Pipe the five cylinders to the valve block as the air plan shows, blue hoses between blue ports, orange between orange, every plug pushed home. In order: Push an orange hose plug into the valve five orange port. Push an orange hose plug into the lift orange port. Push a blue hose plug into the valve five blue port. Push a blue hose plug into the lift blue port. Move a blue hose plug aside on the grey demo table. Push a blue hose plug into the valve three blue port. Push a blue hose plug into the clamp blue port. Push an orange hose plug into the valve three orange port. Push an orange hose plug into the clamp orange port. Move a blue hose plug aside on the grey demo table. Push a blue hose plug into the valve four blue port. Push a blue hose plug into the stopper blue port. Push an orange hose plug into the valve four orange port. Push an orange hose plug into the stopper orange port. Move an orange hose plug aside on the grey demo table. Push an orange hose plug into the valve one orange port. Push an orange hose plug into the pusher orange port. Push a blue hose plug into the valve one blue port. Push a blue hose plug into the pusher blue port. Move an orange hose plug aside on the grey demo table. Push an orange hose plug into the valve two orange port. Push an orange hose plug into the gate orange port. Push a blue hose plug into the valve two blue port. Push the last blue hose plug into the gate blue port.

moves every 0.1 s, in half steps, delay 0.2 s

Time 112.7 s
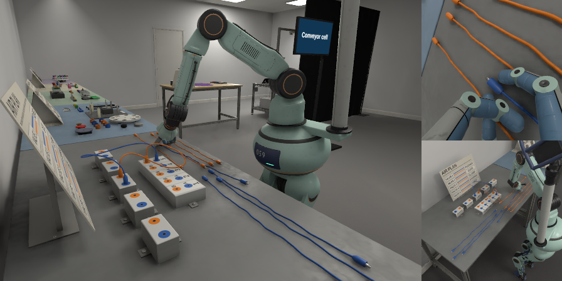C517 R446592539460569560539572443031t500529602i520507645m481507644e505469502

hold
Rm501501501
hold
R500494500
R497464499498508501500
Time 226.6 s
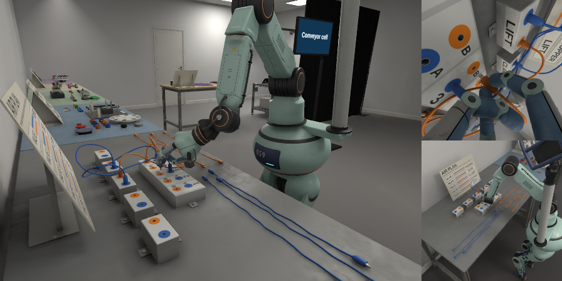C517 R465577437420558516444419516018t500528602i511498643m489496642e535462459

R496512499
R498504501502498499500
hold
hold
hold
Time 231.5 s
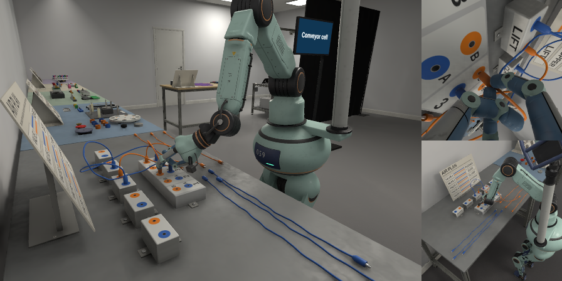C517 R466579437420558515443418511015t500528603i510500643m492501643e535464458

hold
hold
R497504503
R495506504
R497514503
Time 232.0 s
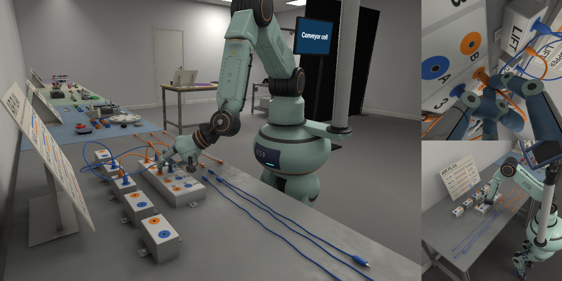C517 R466579437420558515443418511015t500528601i510499642m492501643e535464458

R501522502
R504526501
R503528501
R501524502
R501522502
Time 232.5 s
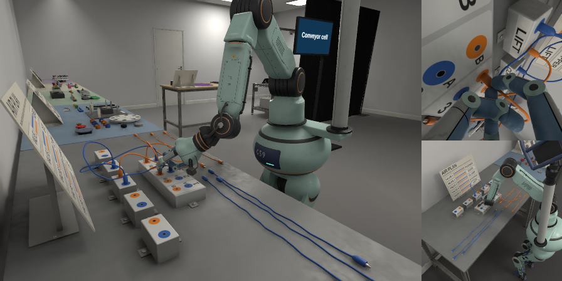C517 R466582437420557515444418511016t500528602i509503643m492504643e534465457

R499512503
R494502502
R494502502t500500501
Ri479492485m520493487
Rm520494488
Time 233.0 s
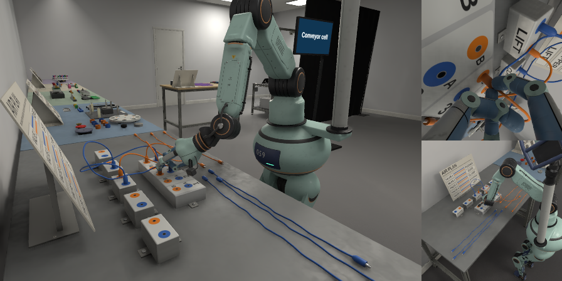C517 R466581437420558515444418511016t500528601i509503642m492504643e534466457

hold
Ri495499496m503500497
Ri510506499m490506499
Rt500500499
Ri510505498m490505498
Ri505503502m494503502
R501500502i499501504m500500504
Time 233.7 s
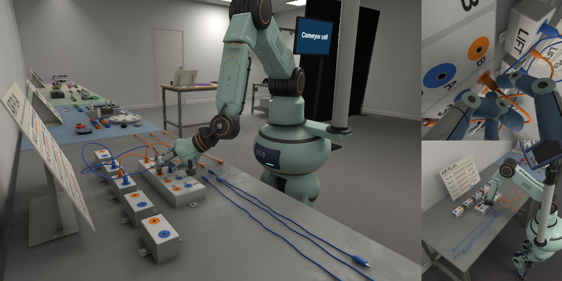C517 R466582437420558515443419511027t500528602i517507641m485508642e534466457

Ri494499503m504498503
Rt500500501i495499503m503499503
Ri497500502
hold
hold
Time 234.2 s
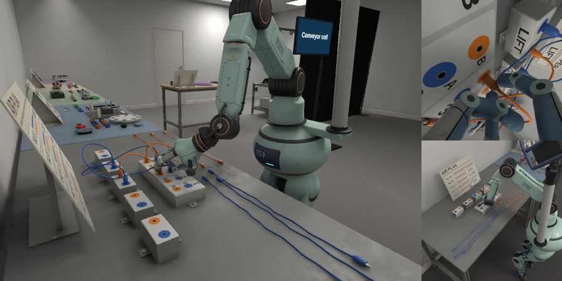C517 R466582437420558515443419511027t500528602i516508645m485509645e534466457

Ri500500501
R504498499
R520484497
R540468494
R550448490
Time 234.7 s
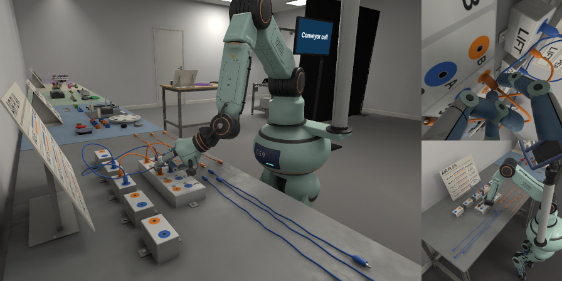C517 R466582437420558515443419511027t500529602i515509647m485510646e534465457

R546432492
R528422496
R510418498
R501422497
R499434498
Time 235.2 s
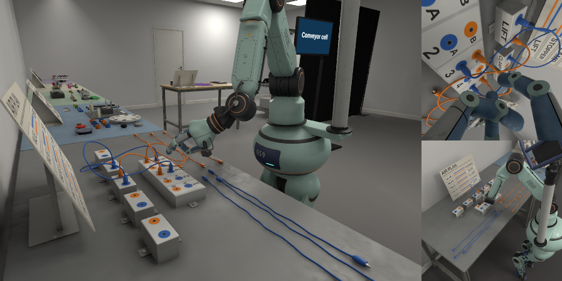C517 R477565435420558515443419511027t500528602i515509647m485509646e544453462

R500462500
hold
hold
hold
R500498536
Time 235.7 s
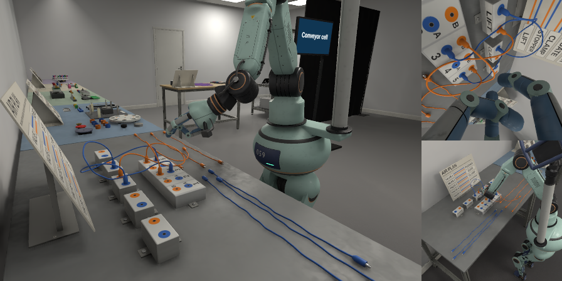C517 R477553435420558515443419511027t500528603i515509647m485509646e549445470

R502496574504498499500
R500494594517484487500
R501494596532468478500
R500492594542458470500
R501492591547452466500
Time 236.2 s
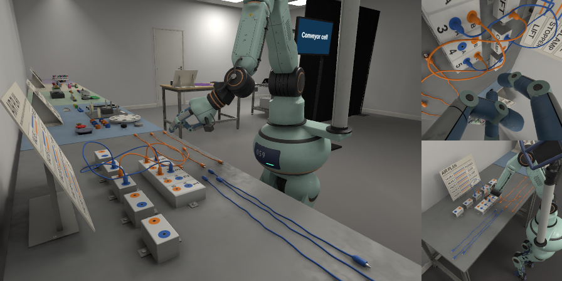C517 R477552451423562514437422499027t500529602i515509647m485509646e550441478

R500492587551450464500
R498494588551450464500
R497496584551450464500
R498496582552450466500
R498502582552450466500
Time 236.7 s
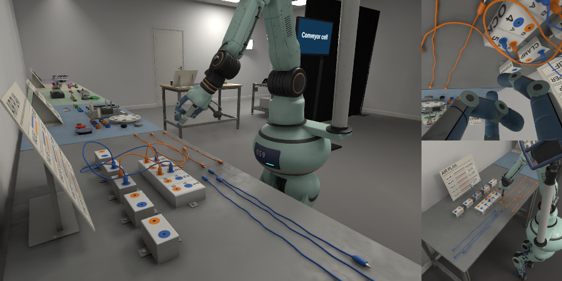C517 R478551475440579514431459441027t500529602i515509647m485509646e556432496

R497510586551450464500
R499520584553450464500
R500530581555450463500
R500546570553450464500
R499562560553448464500
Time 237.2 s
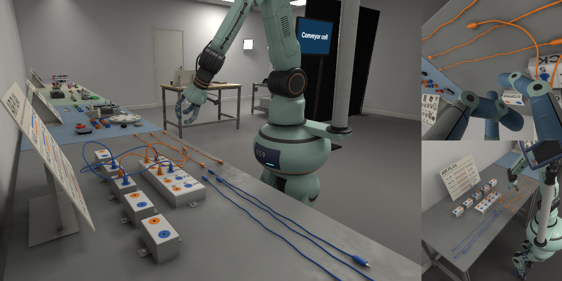C517 R479554499460586530463515408027t500528602i515509647m485509646e555431501

R499574545555448465500
R499582532553450466500
R500582523545456471500
R502576518536464476500
R502564516520478486500
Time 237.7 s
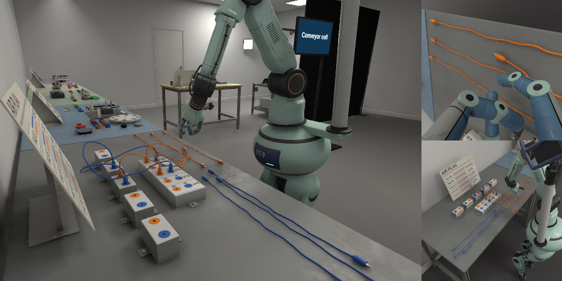C517 R480573513470579554519560422027t500528603i515509647m485509646e535442494

R500550513507492495500
R501530508
hold
R502500499
hold
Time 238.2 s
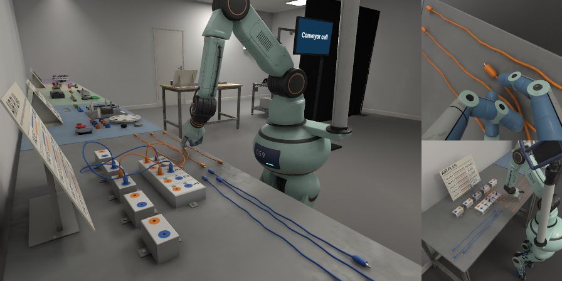C517 R480586516469574559534567434027t500529602i515509647m485509646e521455487

R498500501
R490504514500502500500
R481510528500504500500
R476514534500504500500
R476514532500504500500
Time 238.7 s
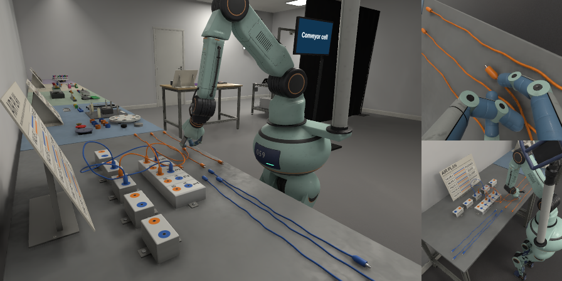C517 R479586518470574560533567434027t500528602i515509647m485509646e520456488

R484518521
R495524508
R500526500
R500524500
R500516500
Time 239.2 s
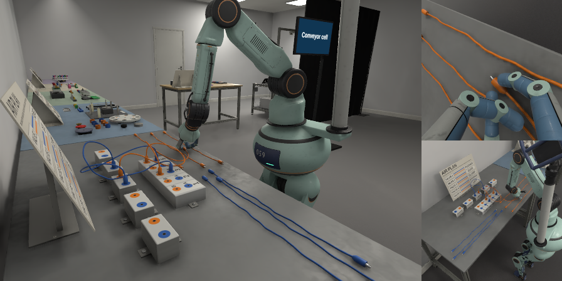C517 R475592524471574560532567433027t500528603i515509647m485509646e514460491

Ri500503501m500502502
R501506502i501507502m499506504
Ri501511503m498509505
Ri502515503m497513505
Ri492507502m507505502
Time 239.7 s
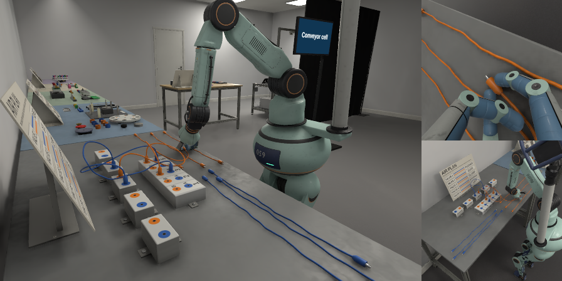C517 R475594524471574560532567433023t500528603i514505646m486505646e513463491

Ri478492487m521492487
Ri479492487m520493487
Ri482495488m518496488
Ri483499491m517500491
Ri484501492
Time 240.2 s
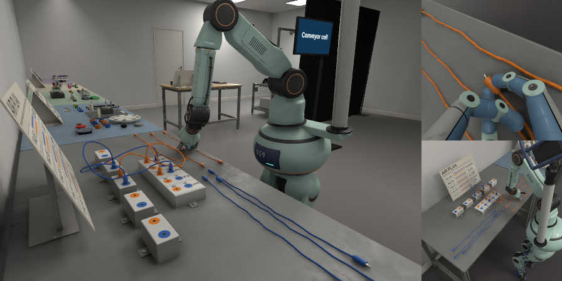C517 R475594524471574560532567433018t500528602i511501644m489501645e512463491

Rt500500499i485501493
hold
hold
hold
Rt500500501i481494487m518495488
Rm519494488
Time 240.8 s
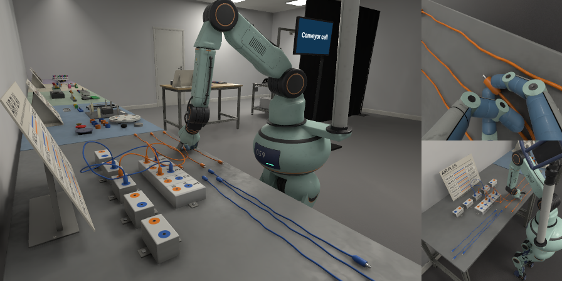C517 R475594524471574560532567433018t500528602i511501643m488501645e512463491

hold
Ri482498490m519497489
Ri483500492
Ri483501492m519497489
Rt500500499m519496488
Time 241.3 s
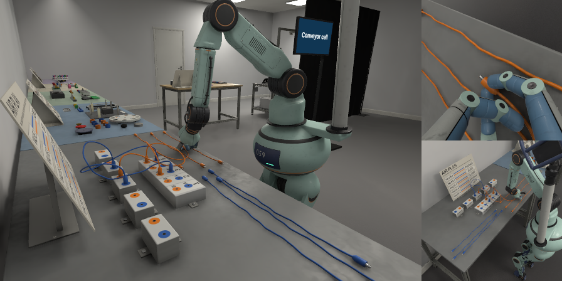C517 R475594524471574560532567433018t500528603i510497641m488500644e512463491

hold
hold
R500472500
R497442499497500499500
R496414495486504497500
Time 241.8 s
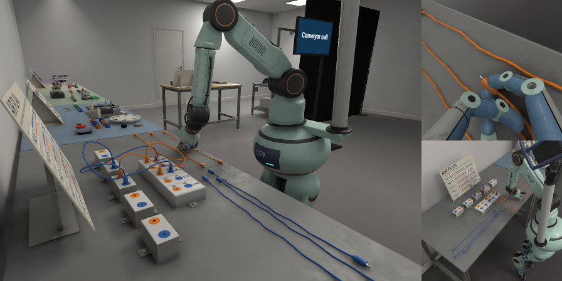C517 R475594524471574560532567433018t500528602i510497641m488500644e512463491

R490400491472506493500
R477394479463508492500
R464392464459510492500
R452396451456510491500
R445402443455508489500
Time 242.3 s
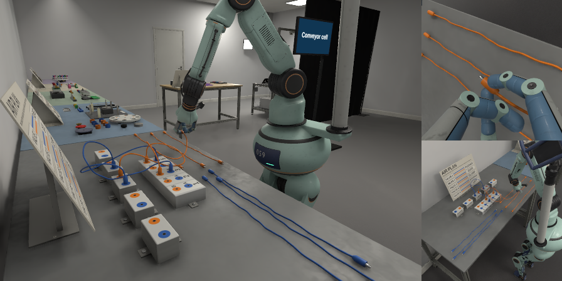C517 R473572522476585547532553421018t500528602i510497641m488500644e530444500

R444406440455508489500
R445408437453508489500
R445410437453510489500
R445412437453510489500
R442414436453508489500
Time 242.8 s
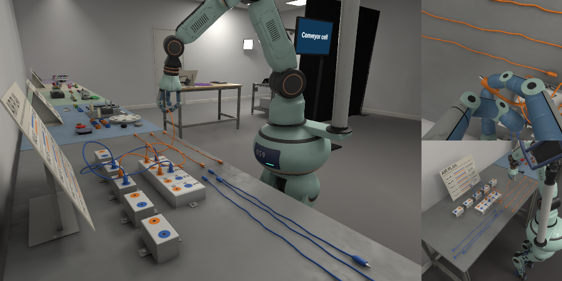C517 R460546506487599510527514405018t500528602i510497641m488500644e540436506

R440422435453508489500
R433440427453510487500
R426466421453510487500
R422504420452510490500
R422540422452510490500
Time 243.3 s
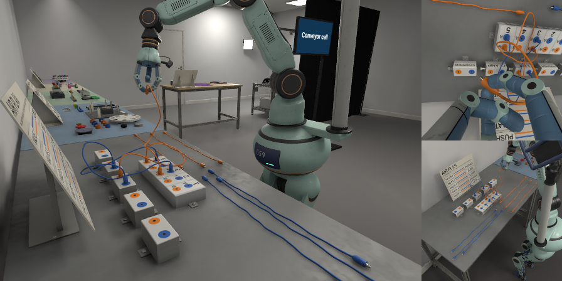C517 R444524487495595470518471406018t500528602i510497641m488500644e531442509

R430568430452510490500
R437586440453510489500
R449600448453510489500
R460610455456510491500
R472614465470508494500
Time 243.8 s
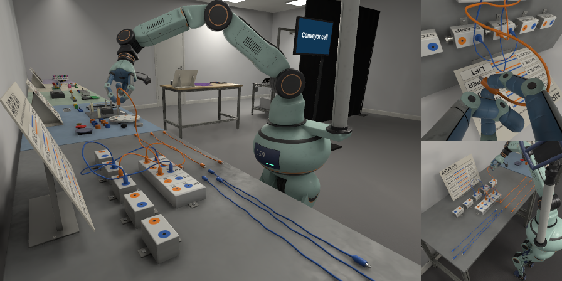C517 R425535466499575434506434425018t500528602i510497641m488500644e508463510

R484610474485504499500
R495600481
R500588487
R501570491500502500500
R501554491
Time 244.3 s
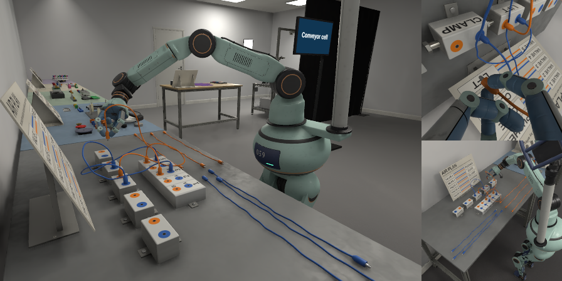C517 R418562457499558419500419442018t500528602i510497641m488500644e496485510

R502530495
hold
hold
hold
hold
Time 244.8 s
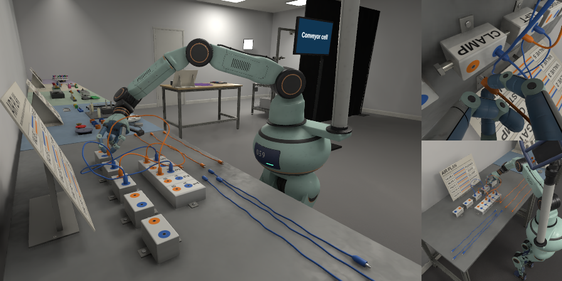C517 R418574455498558419499419442018t500528602i510497641m488500644e493492509

hold
hold
hold
hold
hold
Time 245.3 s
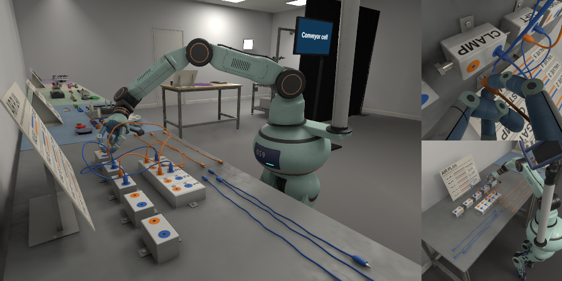C517 R418574456498558419499419442018t500528602i510497641m488500644e493492509

hold
hold
hold
hold
hold
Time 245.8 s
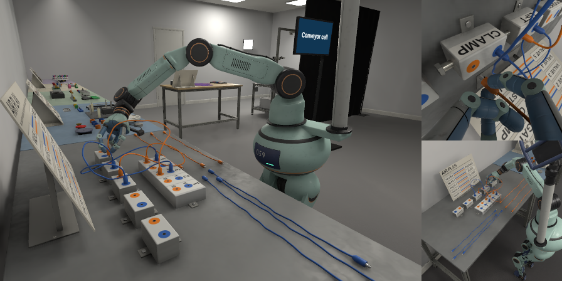C517 R418574456498558419499419442018t500528602i510497641m488500644e493492509

hold
hold
hold
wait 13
R501514497497502497500
R502524495493502494500
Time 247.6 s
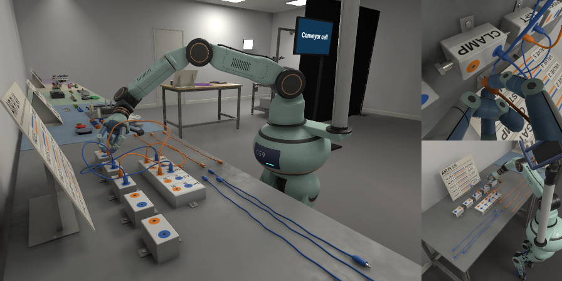C517 R418574456498558419499419442018t500528602i510497641m488500644e493492509

R501518496
hold
hold
hold
hold
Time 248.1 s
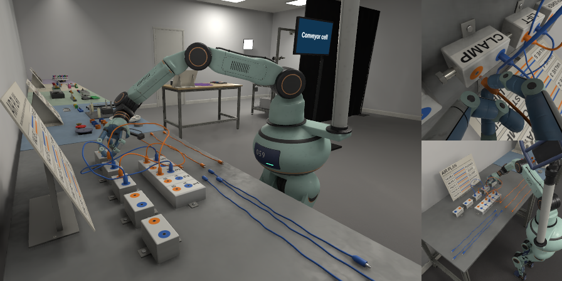C517 R418577455499556417497417444018t500528602i510497641m488500644e492495509

hold
hold
hold
hold
hold
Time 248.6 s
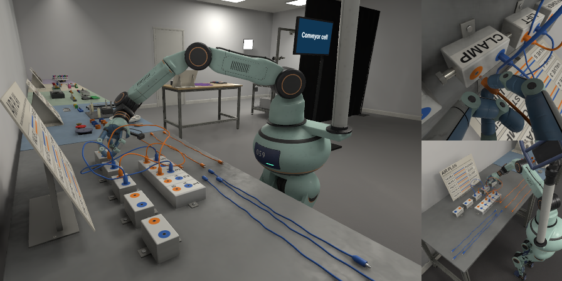C517 R418577455499556417497417444018t500528602i510497641m488500644e492495509

hold
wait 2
R503504501
R503508501
R501512502
R500512500
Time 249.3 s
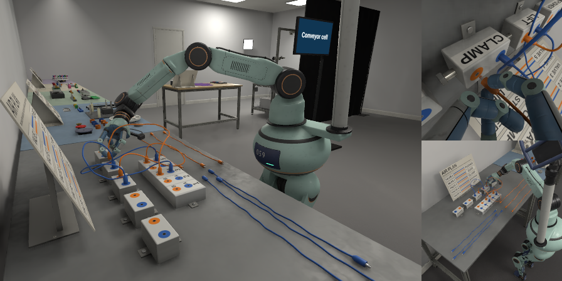C517 R419578455499556417497417444018t500528602i510497641m488500644e492495509

R500508500
hold
hold
hold
hold
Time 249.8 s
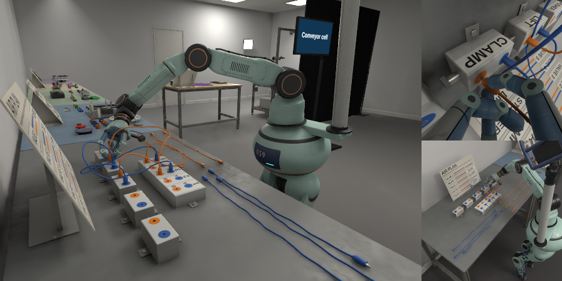C517 R419579455499556417497417444018t500528602i509498641m488500644e492496509

hold
R500508500
R501512502
R501514502
R500514500
R499508498
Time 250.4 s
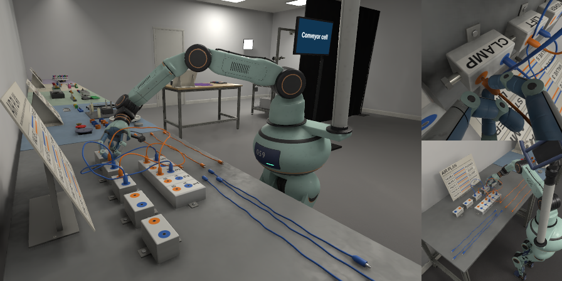C517 R419580455499556417497417444017t500528602i509498641m488501644e492497510

R501502496
R501500496
hold
hold
hold
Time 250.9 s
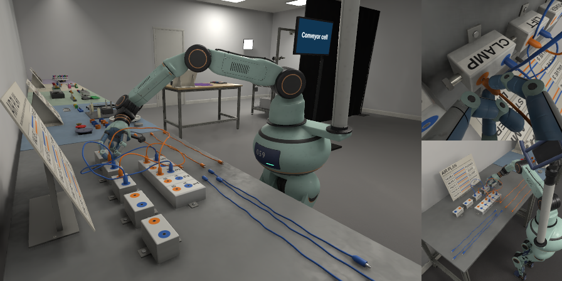C517 R419580455499556417497417444018t500528602i509499641m487501644e492497510

hold
hold
hold
Ri500502500m505500496
Ri510506499m490506498
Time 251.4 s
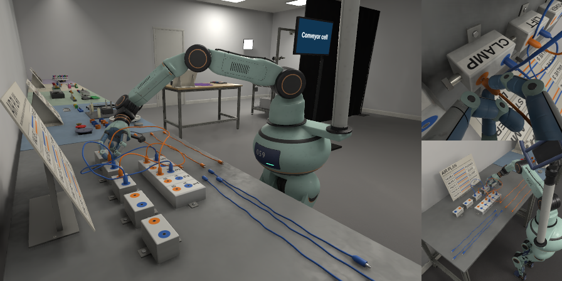C517 R419580455499556417497417444018t500528602i509499641m487501644e492497509

hold
Ri509506498m490505498
Rt500500501i505505503m498503503
Ri499503505m504501504
Ri494501503m507500503
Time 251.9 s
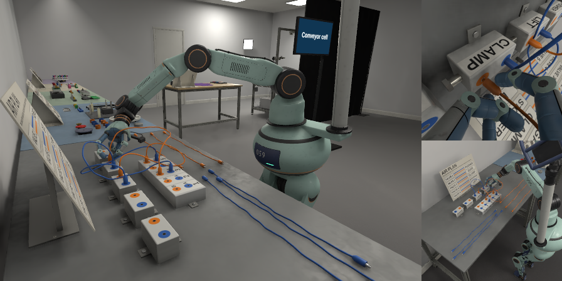C517 R419580455499556417497417444030t500528602i518504640m479507642e492497509

Ri495501503m506500502
Ri497501502
hold
hold
Ri500500501
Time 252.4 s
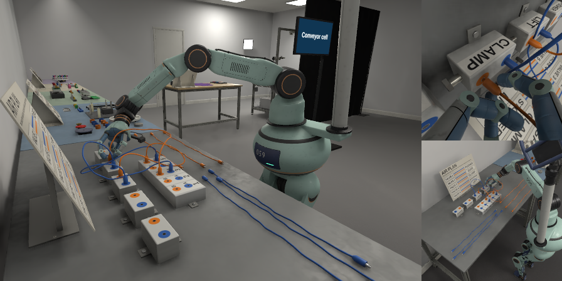C517 R419580455499556417497417444027t500529602i515508646m484508646e492497509

R501498502
R500490506
R500482511
R501486508
hold
R500500500
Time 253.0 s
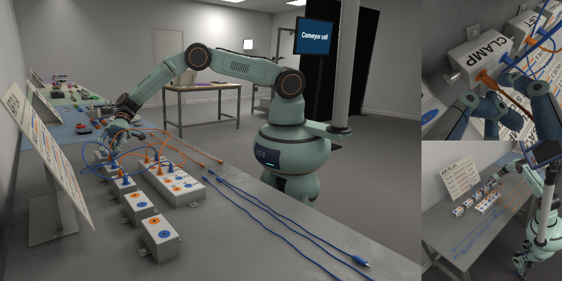C517 R419578457499556417497417444026t500528603i515509647m485508646e492496510

hold
Ri492495500m510495499
Ri480489487m520489487
Ri480489487m520489487
Ri480490486m520490486
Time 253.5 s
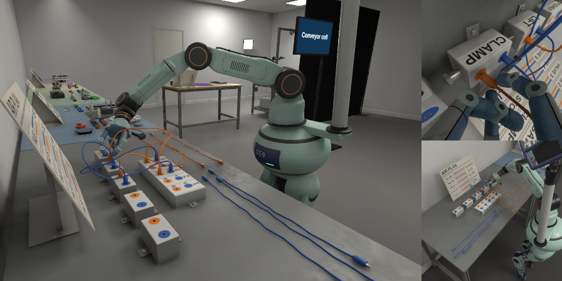C517 R419578457499556417497417444020t500528603i512506647m489506646e492495510

Ri478494486m521493486
Ri477496485m522495485
Rt500500499
hold
hold
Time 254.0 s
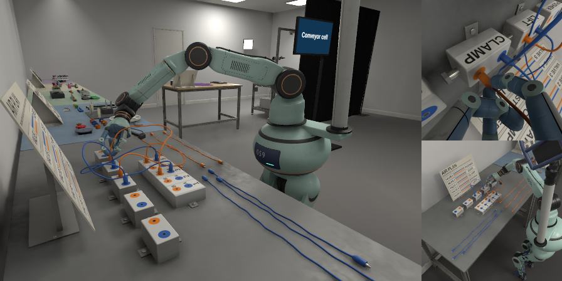C517 R419577457499556417497417444015t500528603i510501644m492501643e492495510

hold
hold
R498504494
R496504489
hold
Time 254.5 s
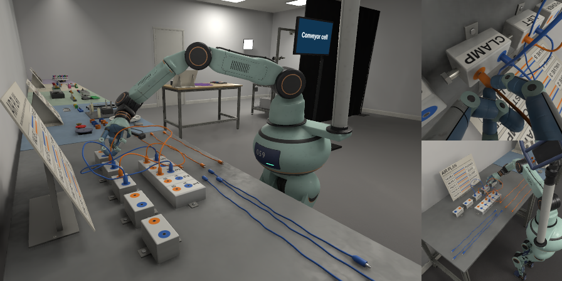C517 R419577457499556417497417444015t500528602i509501644m492501643e492495510

R499508496
R499514498
R501522502
R501528502
R501530502
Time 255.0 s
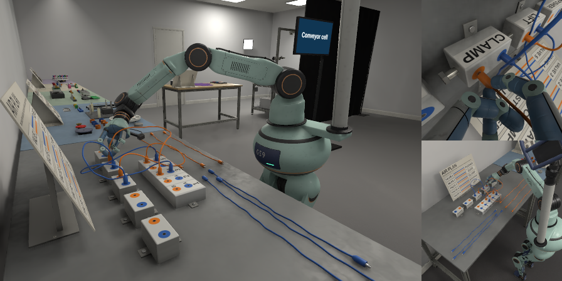C517 R418578456499556417497417445015t500528602i510502643m492501642e492496510

R500530500
Rt500500501
R502518493
R500508489
R500506489
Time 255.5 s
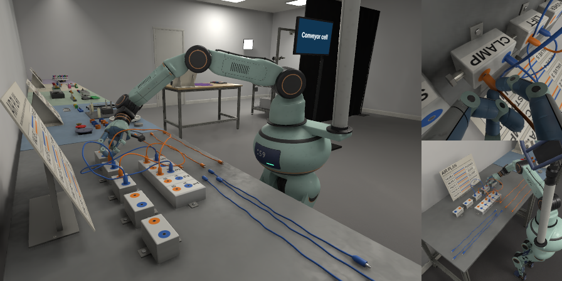C517 R418579457498555416497416445019t500528602i510509644m491507643e492498511

hold
hold
hold
R504506492
R504502488
R503510490
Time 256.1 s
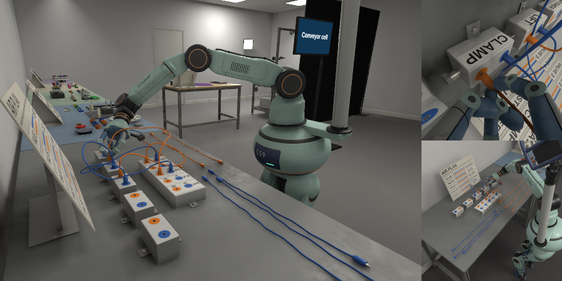C517 R418578456499555417497417445017t500528603i509505643m491504642e492497510

R502520499
R501528504
R501532502
R502530499
R502524499
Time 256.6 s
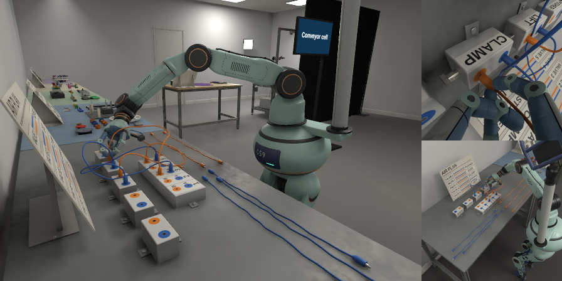C517 R418579456498555417497417445016t500529603i509505643m491503642e492497510

R501512496
R502500493
R502500493
hold
hold
